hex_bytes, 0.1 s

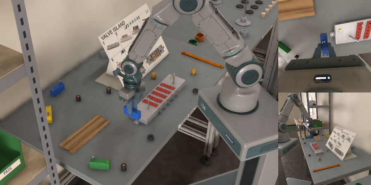R -28 1037 1216, -1 100 0, 62 1 78, 21. Base. Camera 1148, 0 62 79, 100 0 0

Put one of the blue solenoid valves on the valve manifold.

82994F7917F97E97E8FF0800800800
